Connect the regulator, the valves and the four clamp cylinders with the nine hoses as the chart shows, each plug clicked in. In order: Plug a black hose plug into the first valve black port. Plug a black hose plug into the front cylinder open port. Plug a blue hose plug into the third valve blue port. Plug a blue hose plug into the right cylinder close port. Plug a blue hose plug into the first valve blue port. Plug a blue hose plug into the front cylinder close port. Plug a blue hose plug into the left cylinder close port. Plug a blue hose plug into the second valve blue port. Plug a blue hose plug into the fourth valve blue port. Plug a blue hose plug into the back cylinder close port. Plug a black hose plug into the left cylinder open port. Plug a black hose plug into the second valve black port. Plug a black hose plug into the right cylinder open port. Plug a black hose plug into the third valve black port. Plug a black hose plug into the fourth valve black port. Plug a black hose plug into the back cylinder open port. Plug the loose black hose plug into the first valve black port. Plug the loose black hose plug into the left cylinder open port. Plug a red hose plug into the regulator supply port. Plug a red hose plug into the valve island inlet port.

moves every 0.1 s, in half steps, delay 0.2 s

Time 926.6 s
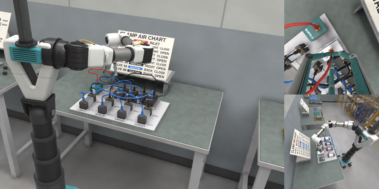C529 R461713672499600500599501510003t500493700i505503699m491505701e508631596

R496506498
R497510497
R497512497
hold
R499510498
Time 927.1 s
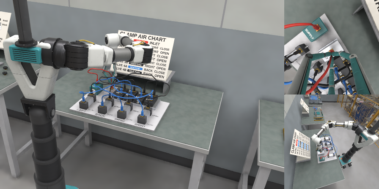C529 R461713672499600500599501510003t500493700i505503699m491505701e508632596

R499508498
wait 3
R500512497
R502514499
R502518499
R502520499
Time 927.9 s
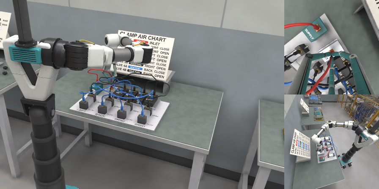C529 R461714672499600500599501510003t500493700i505503699m491505700e508632596

R500522497
R500520497
hold
R500518497499500498500t500510497
hold
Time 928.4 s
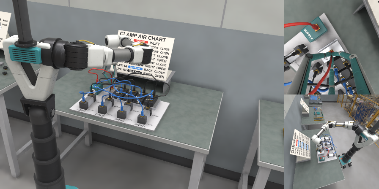C529 R461715672499600501599501510003t500494700i505503699m490506700e508633596

hold
R500512497
R500506497
R500502497
R500496497
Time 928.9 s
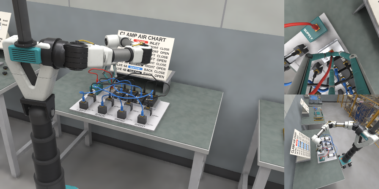C529 R461715672499600500599501510003t500494700i505503699m490506700e507633597

R499492496
R499490496
R499490496
hold
Rt500511496
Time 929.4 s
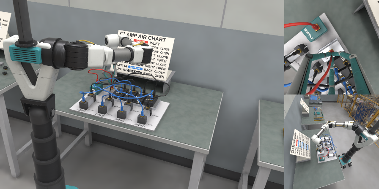C529 R461714672500600500599501510003t500494700i505503700m491506701e507632597

Rt500512496i488493495m516490494
Rt500513495i487492494m518489493
Rt500514494i486492493m519489492
R499496498t500512495i488493494m517490493
R497498500t500501497i499499497m506496496
R498496501t500498499i502501499m503498498
R498492504t500491500i509506500m495503499
R498488510t500484500i515510501m489507499
